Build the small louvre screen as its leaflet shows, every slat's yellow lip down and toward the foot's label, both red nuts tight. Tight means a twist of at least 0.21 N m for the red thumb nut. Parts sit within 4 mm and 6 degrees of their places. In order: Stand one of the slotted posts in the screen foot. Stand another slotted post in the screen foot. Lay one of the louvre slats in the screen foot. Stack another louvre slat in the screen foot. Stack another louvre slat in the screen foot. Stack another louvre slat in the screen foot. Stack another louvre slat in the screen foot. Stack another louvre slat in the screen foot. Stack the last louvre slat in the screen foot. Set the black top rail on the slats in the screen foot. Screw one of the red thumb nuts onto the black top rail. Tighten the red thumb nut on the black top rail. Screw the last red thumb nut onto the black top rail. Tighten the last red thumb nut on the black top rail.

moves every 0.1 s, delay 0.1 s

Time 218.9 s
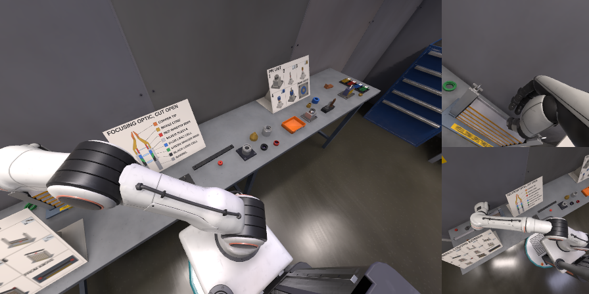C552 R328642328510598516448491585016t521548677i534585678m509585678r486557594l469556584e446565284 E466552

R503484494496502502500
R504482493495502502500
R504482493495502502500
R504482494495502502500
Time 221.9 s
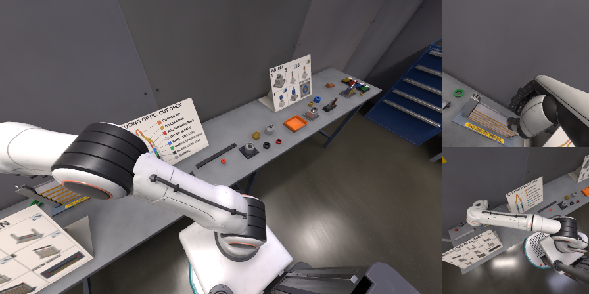C552 R335630326504600502453500588016t521548677i534585678m509585678r486557594l469556584e455555285 E466552

R508499504 B500507500
R507499504 B500507499
R508498505 B500508499
R509499505 B500509500
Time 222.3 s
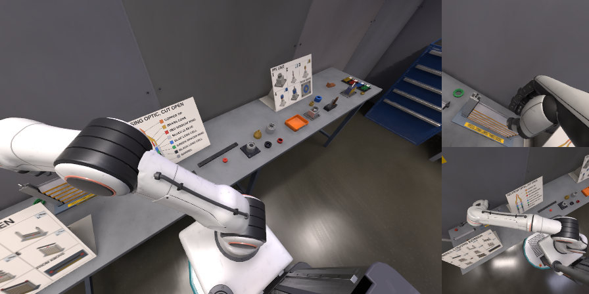C552 R337630328504600502453500588016t521548677i534585678m509585678r486557594l469556584e457553286 E466552

R508499504 B499509500
R509498504 B499509500
R510498505 B500509500
R509499505 B500509500
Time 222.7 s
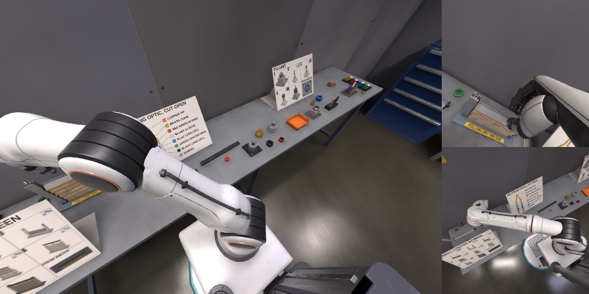C552 R341630330504600502453500588016t521548677i534585678m509585678r486557594l469556584e460551287 E466552

R509499506 B500510500
R510498506 B500511500
R511499506 B500511500
R511499506 B500511500
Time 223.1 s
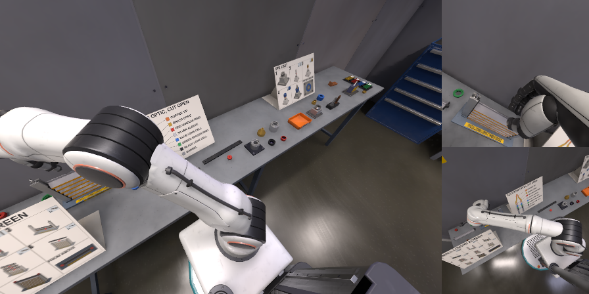C552 R345630333504600502453500588016t521548677i534585678m509585678r486557594l469556584e463549287 E466552

R511498506 B500511500
R511499506 B500512500
R511499507 B500512500
R512498507 B500512499
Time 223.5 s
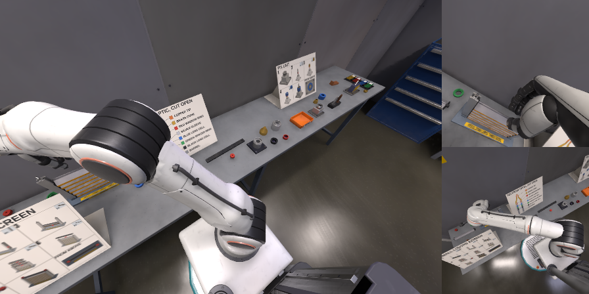C552 R349630336504600502453500588016t521548677i534585678m509585678r486557594l469556584e466547288 E466552

R512499507 B500512499
R512499507 B500513500
R512499507 B500514500
R513499507 B500514500
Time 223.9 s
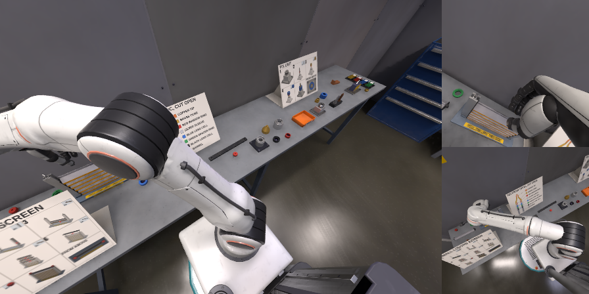C552 R353630339504600502453500588016t521548677i534585678m509585678r486557594l469556584e470545289 E466552

R513498507 B500513500
R514498508 B499514500
R513499508 B499515500
R513499508 B500515500
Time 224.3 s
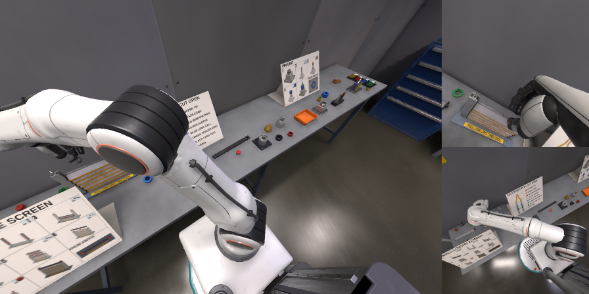C552 R358630342504600502453500588016t521548677i534585678m509585678r486557594l469556584e474543289 E466552

R514499508 B500515500
R513499508 B500514499
R514498508 B500514499
R514499509 B500515500
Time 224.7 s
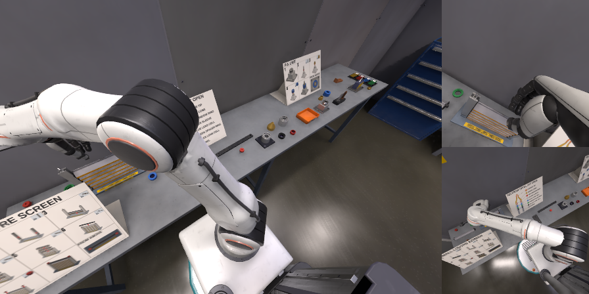C552 R364630346504600502453500588016t521548677i534585678m509585678r486557594l469556584e478540289 E466552

R514499509 B500516500
R514499508 B500516500
R515499509 B500516500
R515498509 B500516500
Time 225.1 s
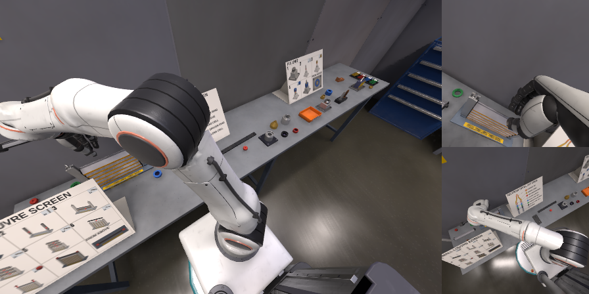C552 R369630350504600502453500588016t521548677i534585678m509585678r486557594l469556584e482539290 E466552

R516499509 B500517500
R515499509 B499517500
R515499509 B499517499
R515498509 B500517499
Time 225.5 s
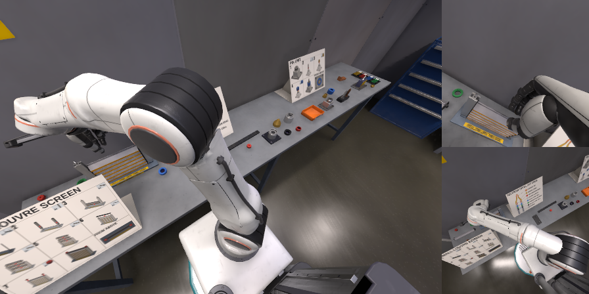C552 R376630354504600502453500588016t521548677i534585678m509585678r486557594l469556584e486537290 E466552

R515498510 B500516500
R515499510 B500517500
R516500509 B500517500
R515499509 B500517500
